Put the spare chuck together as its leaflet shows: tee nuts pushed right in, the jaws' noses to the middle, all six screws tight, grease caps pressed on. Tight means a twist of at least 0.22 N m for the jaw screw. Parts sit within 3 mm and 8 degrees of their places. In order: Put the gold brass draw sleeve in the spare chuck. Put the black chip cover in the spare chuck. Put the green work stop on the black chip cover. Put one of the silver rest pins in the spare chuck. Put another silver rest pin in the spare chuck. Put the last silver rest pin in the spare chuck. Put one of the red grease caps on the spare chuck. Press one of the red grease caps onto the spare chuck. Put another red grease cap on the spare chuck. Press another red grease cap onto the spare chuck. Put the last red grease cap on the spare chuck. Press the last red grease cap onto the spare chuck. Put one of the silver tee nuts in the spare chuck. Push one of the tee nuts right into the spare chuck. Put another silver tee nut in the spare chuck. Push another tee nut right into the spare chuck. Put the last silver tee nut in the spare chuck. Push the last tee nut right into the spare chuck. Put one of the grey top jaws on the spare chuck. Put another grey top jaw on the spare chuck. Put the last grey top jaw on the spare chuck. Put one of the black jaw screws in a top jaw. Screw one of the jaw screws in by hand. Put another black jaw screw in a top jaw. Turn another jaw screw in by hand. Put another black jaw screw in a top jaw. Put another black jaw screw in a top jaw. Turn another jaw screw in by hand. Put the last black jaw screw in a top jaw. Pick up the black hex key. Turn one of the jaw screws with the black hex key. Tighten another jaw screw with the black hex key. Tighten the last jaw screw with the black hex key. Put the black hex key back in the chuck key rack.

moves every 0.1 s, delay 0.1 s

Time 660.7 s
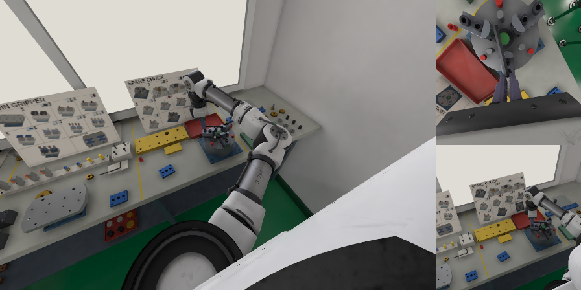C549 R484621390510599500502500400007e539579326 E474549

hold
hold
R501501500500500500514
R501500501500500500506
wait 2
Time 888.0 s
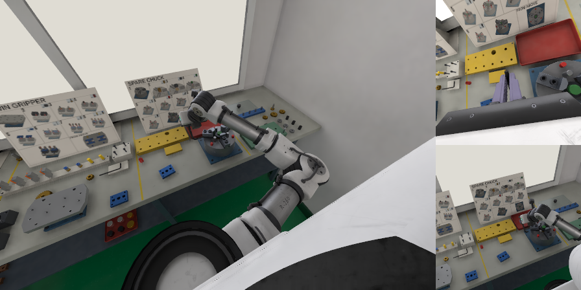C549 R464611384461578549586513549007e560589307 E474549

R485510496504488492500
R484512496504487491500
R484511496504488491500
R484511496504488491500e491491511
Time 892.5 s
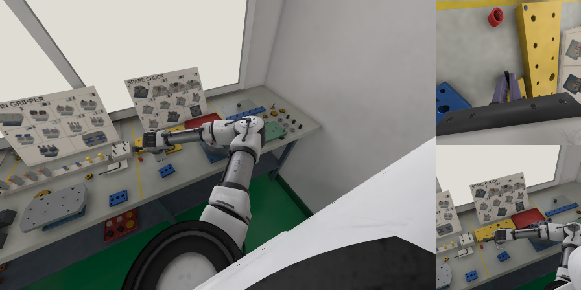C549 R425651373478587545462450578007e525577333 E474549

hold
hold
hold
hold
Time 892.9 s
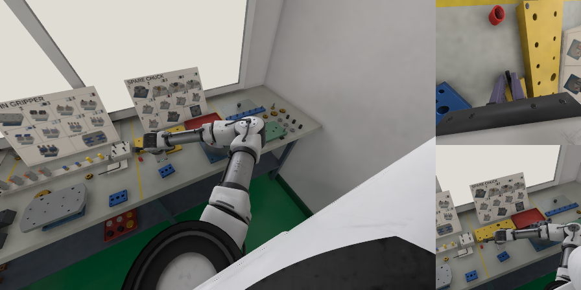C549 R425651373478587544462450578014e525578333 E474549

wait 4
R500499500
R499498500
hold
R500499500
hold
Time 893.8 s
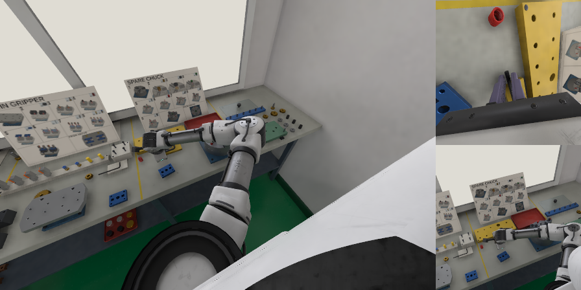C549 R425651373478587544462450578014e525577333 E474549

hold
R500498499
R501496498
R502493496
R503491495500500500505
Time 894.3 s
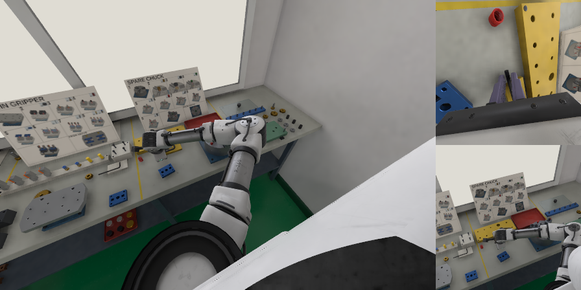C549 R425649372478587544462450578014e525577333 E474549

R504484492
R505477488500500500522
R505471483
R505467479500500500540e508477495
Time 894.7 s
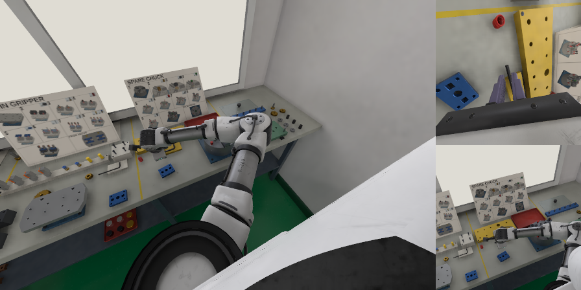C549 R427640367478587545462450578029e529572332 E474549

R505464476500500500529
R504461474500500500537
R504461474
R505462474500500499531e506476492
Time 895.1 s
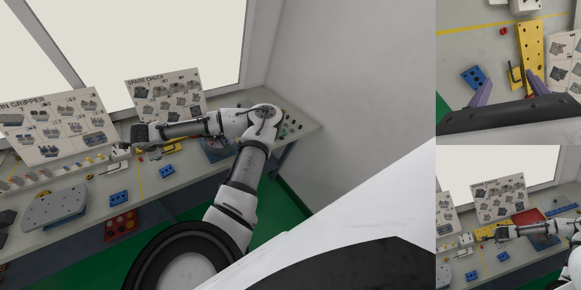C549 R429625356478587545462450578081e532562329 E474549

R505462474
R504463475500500500515
R503472482
R502484490e501488497
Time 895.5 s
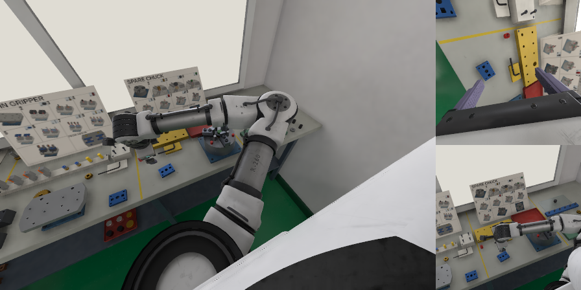C549 R431609346478586545462450578110e534553326 E474549

R500494496499500500500
hold
R500500500
hold
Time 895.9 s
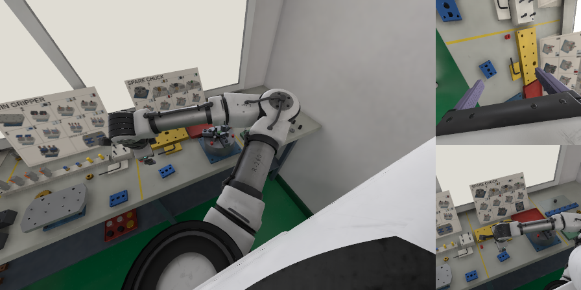C549 R431609345478587544462450578110e534552325 E474549

hold
hold
hold
hold
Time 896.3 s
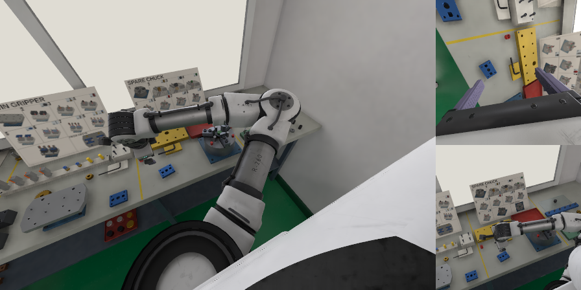C549 R431609345478587545462450578110e534552325 E474549

hold
hold
hold
hold
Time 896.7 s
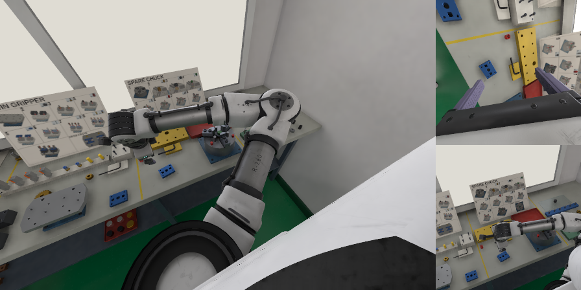C549 R431609345478587545462450578110e534552325 E474549

done
